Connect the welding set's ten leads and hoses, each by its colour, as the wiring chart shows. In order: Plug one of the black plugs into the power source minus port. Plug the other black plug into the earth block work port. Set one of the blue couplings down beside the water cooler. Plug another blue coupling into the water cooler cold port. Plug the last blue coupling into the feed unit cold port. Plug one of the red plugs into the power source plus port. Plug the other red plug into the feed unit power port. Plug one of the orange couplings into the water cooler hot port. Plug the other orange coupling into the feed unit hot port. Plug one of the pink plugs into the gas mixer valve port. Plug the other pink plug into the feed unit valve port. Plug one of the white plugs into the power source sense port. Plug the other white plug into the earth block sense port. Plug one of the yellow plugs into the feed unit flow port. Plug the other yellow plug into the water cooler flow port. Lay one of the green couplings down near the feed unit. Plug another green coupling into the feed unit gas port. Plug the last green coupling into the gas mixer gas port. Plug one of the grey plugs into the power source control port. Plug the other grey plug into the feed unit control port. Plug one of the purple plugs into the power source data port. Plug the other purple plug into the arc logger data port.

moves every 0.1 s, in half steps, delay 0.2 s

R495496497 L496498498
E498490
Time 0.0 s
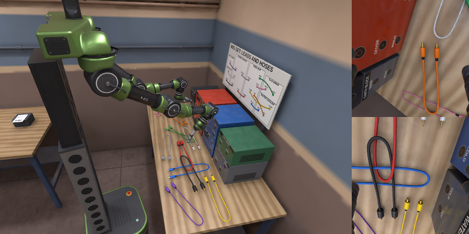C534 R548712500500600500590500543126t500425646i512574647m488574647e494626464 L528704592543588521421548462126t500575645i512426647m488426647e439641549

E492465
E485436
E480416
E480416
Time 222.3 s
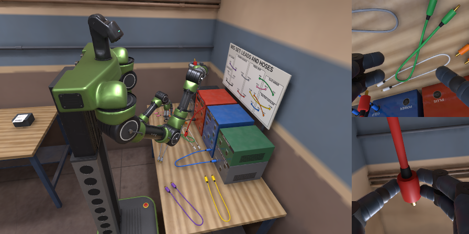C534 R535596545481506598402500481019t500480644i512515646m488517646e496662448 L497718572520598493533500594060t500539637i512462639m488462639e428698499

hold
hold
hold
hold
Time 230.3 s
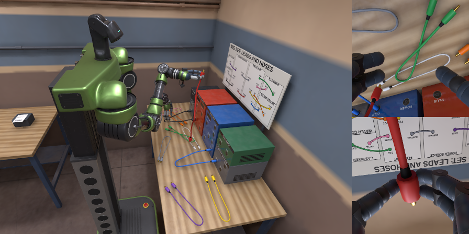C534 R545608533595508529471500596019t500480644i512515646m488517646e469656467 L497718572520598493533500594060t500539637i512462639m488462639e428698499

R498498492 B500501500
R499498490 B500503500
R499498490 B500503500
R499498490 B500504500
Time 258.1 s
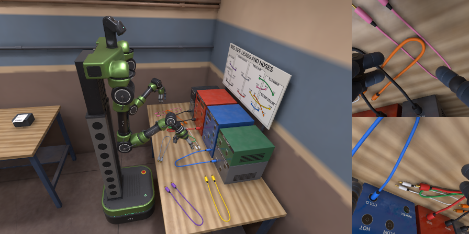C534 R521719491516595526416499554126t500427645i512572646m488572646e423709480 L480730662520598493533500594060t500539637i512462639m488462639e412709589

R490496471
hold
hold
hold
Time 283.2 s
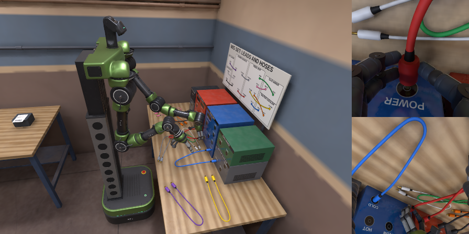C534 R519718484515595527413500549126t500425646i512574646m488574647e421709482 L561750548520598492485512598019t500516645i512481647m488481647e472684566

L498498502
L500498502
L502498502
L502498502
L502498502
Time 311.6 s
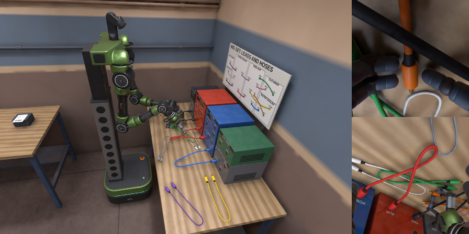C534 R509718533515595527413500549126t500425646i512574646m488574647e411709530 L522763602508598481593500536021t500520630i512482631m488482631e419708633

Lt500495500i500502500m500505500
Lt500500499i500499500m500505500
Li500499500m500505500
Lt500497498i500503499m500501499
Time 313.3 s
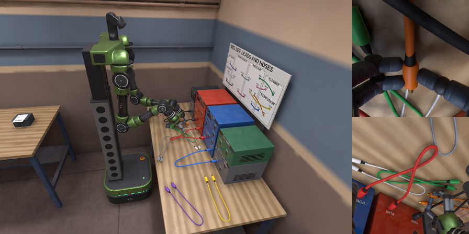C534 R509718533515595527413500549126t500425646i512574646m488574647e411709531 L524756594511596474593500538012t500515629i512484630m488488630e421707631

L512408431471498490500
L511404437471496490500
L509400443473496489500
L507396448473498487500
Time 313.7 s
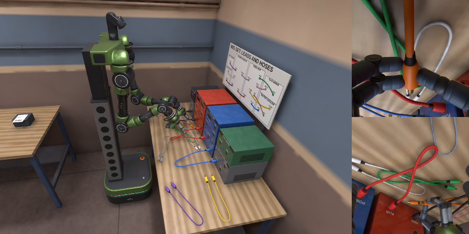C534 R509718533515595527413500549126t500425646i512574646m488574647e411709530 L527742582516591461592500539012t500515629i512484631m488487630e423707629

L507394454473498487500
L506394458473498489500
L506392460473496489500
L506390462475496489500
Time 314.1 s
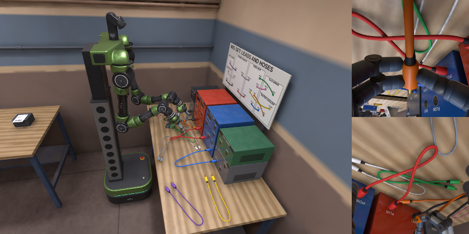C534 R509718533515595527413500549126t500425646i512574646m488574647e411709530 L528726573523583448591500541012t500515629i512484631m488487630e424706628

L504388464475496489500
L504388468477498489500
L504388472477498489500
L505388476477498489500
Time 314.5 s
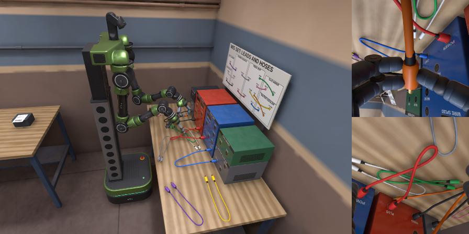C534 R509718533515595527413500549126t500425646i512574646m488574647e411709530 L530708567529573438590500543012t500515629i512484631m488488630e428705626

L505388478479498489500
L505386478479498491500
L505388480479498491500
L505386480479498491500
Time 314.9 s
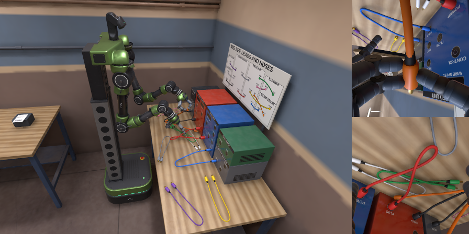C534 R509718533515595527413500549126t500425646i512574646m488574647e411709530 L531690562534563430590500544012t500515629i512484631m488488630e432703623

L505388478481498489500
L505386476481498489500
L503388474481496489500
L502386472481496491500
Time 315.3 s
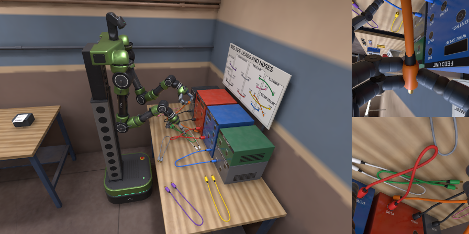C534 R509718533515595527413500549126t500425646i512574646m488574647e411709530 L532672558538554425589500545012t500515629i512484631m488488630e439700620

L504388470481496491500
L508388469481494491500
L508388469481494489500
L508388468483494489500
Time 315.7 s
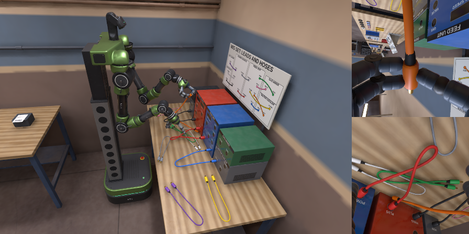C534 R509718533515595527413500549126t500425646i512574646m488574647e411709530 L534654554542544420588500547012t500515629i512484631m488487630e446695615

L508388468483494489500
L508388468483492491500
L508390466483492491500
L508390464483492491500
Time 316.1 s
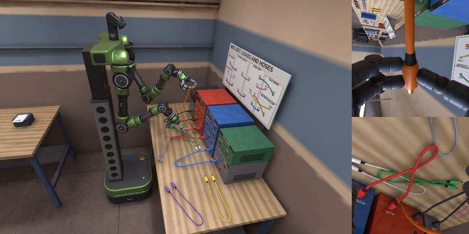C534 R509718533515595527413500549126t500425646i512574646m488574647e411709530 L536636548547534418587500550012t500514629i512484631m488487630e453688608

L510392457483488489500
L511394449483486489500
L513402441483480489500
L514410433483476489500
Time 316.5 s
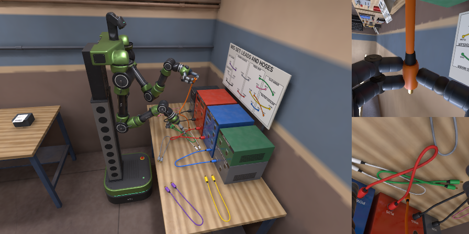C534 R509718533515595527413500549126t500425646i512574646m488574647e411709530 L538619542553524418584500554012t500514628i512484631m488487630e458680600

L516422431485474489500
L516434433487474489500
L511450447491480490500
L506466464494486494500
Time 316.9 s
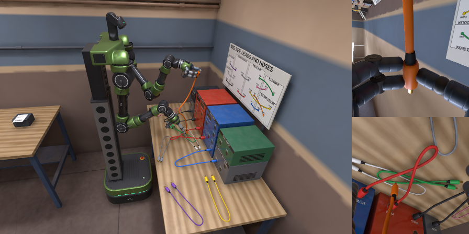C534 R509718533515595527413500549126t500425646i512574646m488574647e411709530 L542605531564514424576501564012t500514628i512484631m488487630e459671588

L503480482496492496500
hold
hold
hold
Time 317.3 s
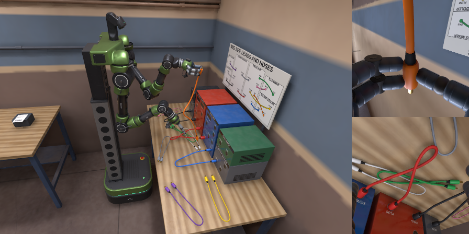C534 R509718533515595527413500549126t500425646i512574646m488574647e411709530 L543600525570509429571500570012t500514628i512484631m488487630e458667584

hold
hold
hold
L494498502
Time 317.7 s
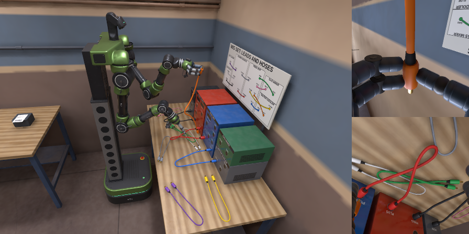C534 R509718533515595527413500549126t500425646i512574646m488574647e411709530 L544600525570508429571500570012t500514628i512484631m488487630e458667584

L494498504
hold
hold
hold
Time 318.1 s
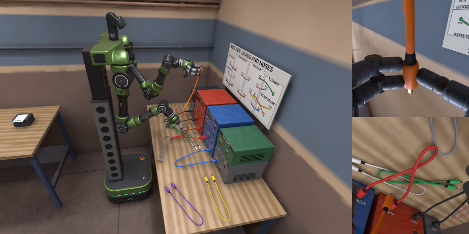C534 R509718533515595527413500549126t500425646i512574646m488574647e411709530 L543600525570508429571500570012t500514628i512484631m488487630e458667584

hold
hold
hold
hold
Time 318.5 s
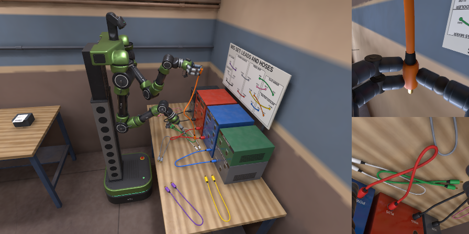C534 R509718533515595527413500549126t500425646i512574646m488574647e411709530 L543600525570508429571500570012t500514628i512484631m488487630e458668584

hold
hold
hold
Lt500492496
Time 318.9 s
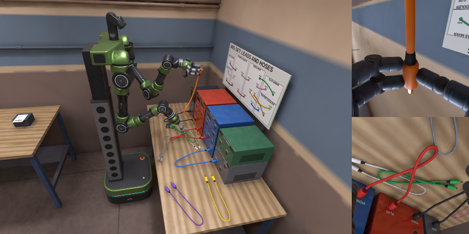C534 R509718533515595527413500549126t500425646i512574646m488574647e411709530 L543600525570508429571500570012t500514628i512484631m488487630e458668584

hold
hold
hold
hold
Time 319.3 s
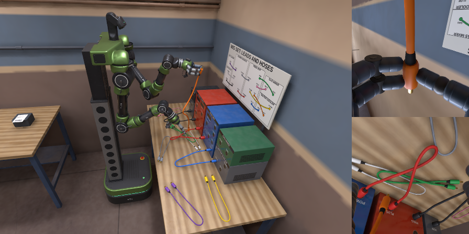C534 R509718533515595527413500549126t500425646i512574646m488574647e411709530 L543600525570508429571500570012t500514629i512484631m488487630e458668584

hold
hold
hold
hold
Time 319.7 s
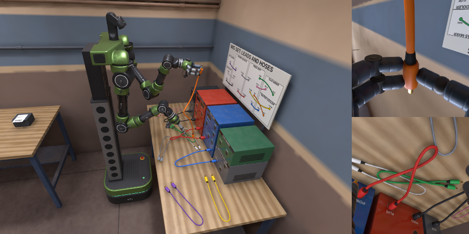C534 R509718533515595527413500549126t500425646i512574646m488574647e411709530 L543600525570508429571500570012t500514629i512484631m488487630e458668584

hold
hold
hold
hold
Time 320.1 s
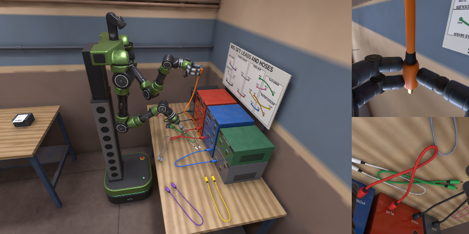C534 R509718533515595527413500549126t500425646i512574646m488574647e411709530 L543600525570508429571500570012t500514629i512484631m488487630e458668584

hold
hold
hold
hold
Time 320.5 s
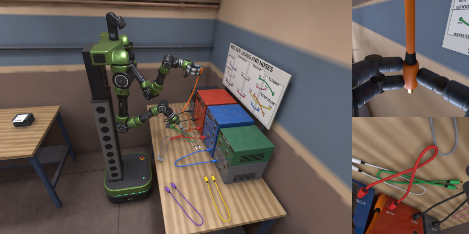C534 R509718533515595527413500549126t500425646i512574646m488574647e411709530 L543600525570508429571500570012t500514629i512484631m488487630e458668584

hold
hold
hold
hold
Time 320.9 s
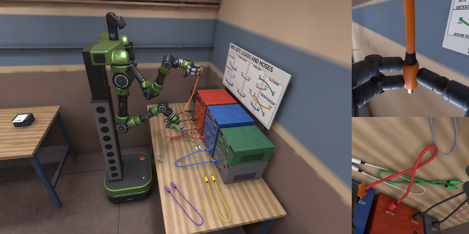C534 R509718533515595527413500549126t500425646i512574646m488574647e411709530 L543600525570508429571500570012t500514629i512484631m488487630e458668584

hold
hold
hold
hold
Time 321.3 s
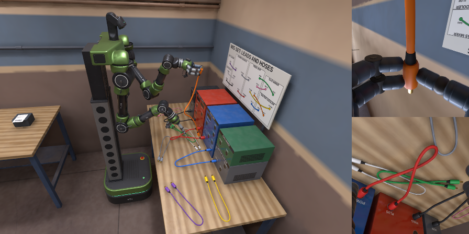C534 R509718533515595527413500549126t500425646i512574646m488574647e411709530 L543600525570508429571500570012t500514629i512484631m488487630e458668584

hold
hold
hold
hold
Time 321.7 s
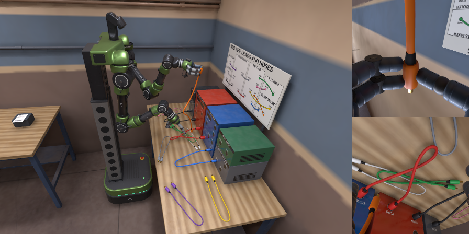C534 R509718533515595527413500549126t500425646i512574646m488574647e411709530 L543600525570508429571500570012t500514629i512484631m488487630e458668584

hold
hold
hold
hold
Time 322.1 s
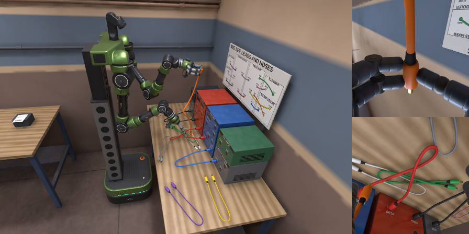C534 R509718533515595527413500549126t500425646i512574646m488574647e411709530 L543600525570508429571500570012t500514629i512484631m488487630e458668584

hold
hold
hold
Lm500506497
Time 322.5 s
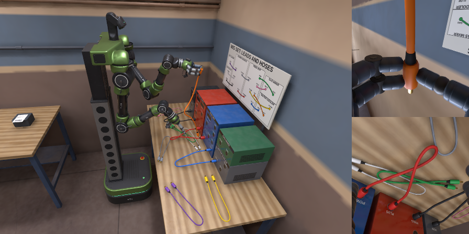C534 R509718533515595527413500549126t500425646i512574646m488574647e411709530 L543600525570508429571500570012t500514629i512484631m488487630e458668584

Lt500493496i500507496
Lt500494497i500507497m500505497
Li500506497
Lt500495498m500505498
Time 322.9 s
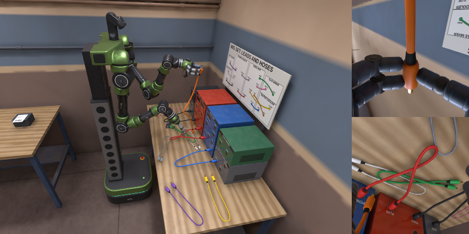C534 R509718533515595527413500549126t500425646i512574646m488574647e411709530 L543600525570508429571500570012t500515629i512484630m488487630e458668584

Lm500504498
hold
Li500505497
hold
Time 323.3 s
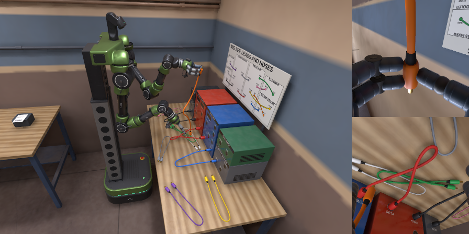C534 R509718533515595527413500549126t500425646i512574646m488574647e411709530 L543600525570508429571500570012t500515629i512485631m488487630e458668584

hold
L496498504
L496498506 B500498500
L494498508 B500497500
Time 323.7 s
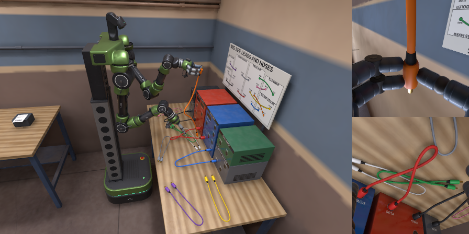C534 R509718533515595527413500549126t500425646i512574646m488574647e411709530 L543600525570508429571500570012t500515629i512484630m488487630e458668584

L496498508i500505498 B500497500
L495498510 B500496500
L495498516 B499495500
L495498516 B499495500
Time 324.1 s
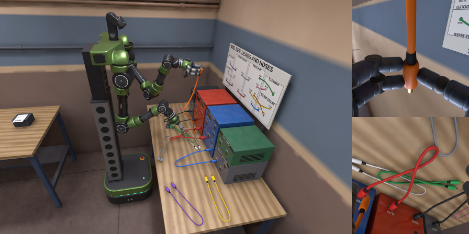C534 R509718532515595527413500549126t500425646i512574646m488574647e411709529 L543600525570509429571500570012t500515629i512484630m488487630e458668583

L493496518 B500494500
L493496520 B500493500
L495498522 B500492500
L495498522 B499492500
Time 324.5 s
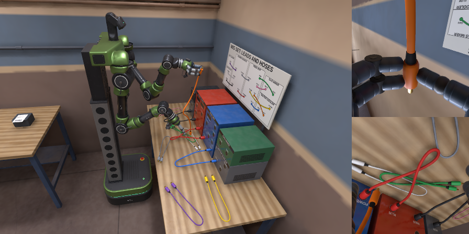C534 R509718529515595527413500549126t500425646i512574646m488574647e411709526 L543599525570508429571500570012t500515629i512484631m488487630e459669582

L493498524 B499491500
L491498527 B500490500
L492498529 B500490500
L494498530 B499490500
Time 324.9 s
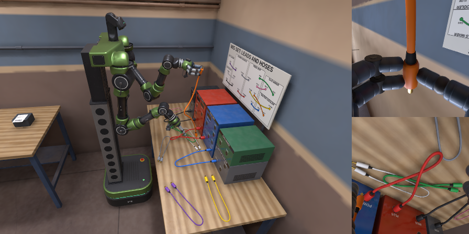C534 R510718525515595527413500549126t500425646i512574646m488574647e412709522 L543600524570508429571500570012t500515629i512484631m488487630e460670579

L494498534 B499489500
L490496535 B499488501
L492498534 B499487501
L492498536 B500487500
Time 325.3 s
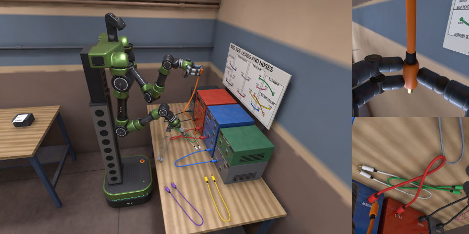C534 R511718521515595527413500549126t500425646i512574646m488574647e412709518 L543600524570508429571500570012t500515629i512484631m488487630e461671577

L492498538 B500486500
L494498540 B499486500
L492498540 B499485500
L488498543 B499485500
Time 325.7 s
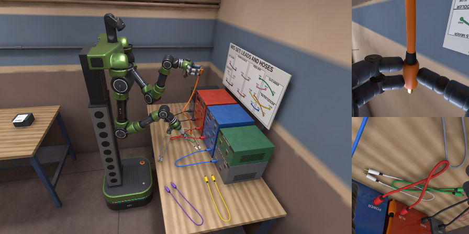C534 R512718515515595527413500549126t500425646i512574646m488574647e413709512 L544600524570508429571500571012t500515629i512484631m488487630e463673573

L488498545 B499485500
L490498545 B499485500
L490498547 B499484500
L492498546 B499484500
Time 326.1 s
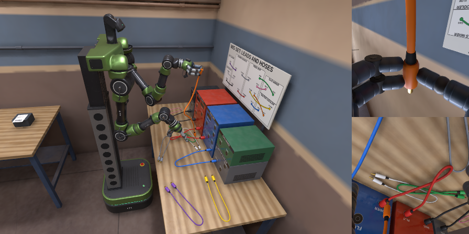C534 R512718508515595527413500549126t500425646i512574646m488574647e414709505 L543600524570508429571500571012t500515629i512484631m488487630e464674570

L490498545 B499483500
L490498547 B499483500
L490498547 B499483501
L491498549 B499483501
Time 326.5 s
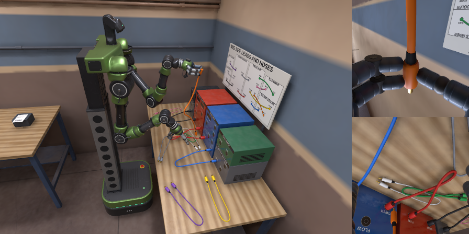C534 R513718501515595527413500549126t500425646i512574646m488574647e415709498 L543600524570508429571500571012t500515629i512484631m488487630e466676567

L491498551 B499483500
L490498549 B500483500
L490498549 B500483500
L490498549 B499483500
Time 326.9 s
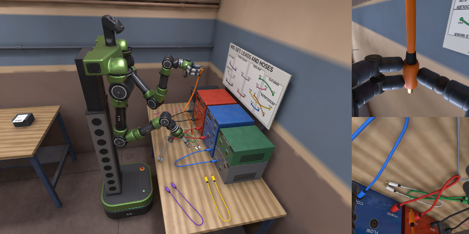C534 R514718494515595527413500549126t500425646i512574646m488574647e416709490 L543600524570508430571500571012t500515629i512484631m488487630e469677563

L490498549 B499483500
L486496549 B499483500
L489498551 B499483500
L490498549 B499483500
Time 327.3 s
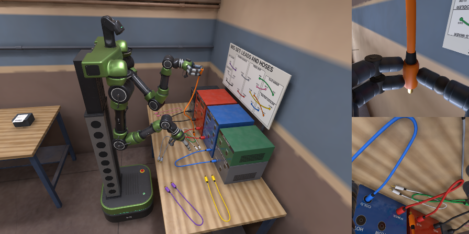C534 R516718487515595527413500549126t500425646i512574646m488574647e418709483 L544600524570508430571500571012t500515629i512484631m488487630e471678560

L490498549 B499483500
L490498549 B499483500
L490498547 B499483501
L490498547 B499484501
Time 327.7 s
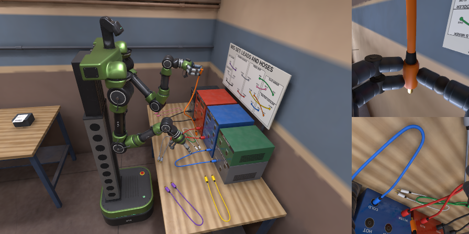C534 R517718479515595527413500549126t500425646i512574646m488574647e419709475 L543600524570508429571500571012t500515629i512484631m488487630e474679558

L490498545 B499484500
L490498547 B499485500
L490498545 B499485500
L490498543 B499485500
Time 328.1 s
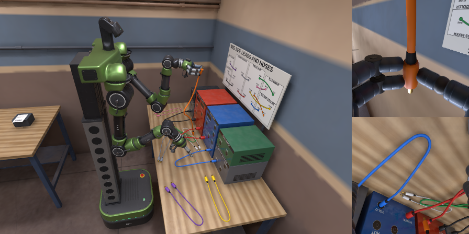C534 R518718472515595527413500549126t500425646i512574646m488574647e420709469 L543600524570508430571500571012t500515629i512484631m488487630e476679556

L492498540t500494497m500503499 B500485500
L492498538 B500486500
L492500538 B499487500
L492498538 B499487500
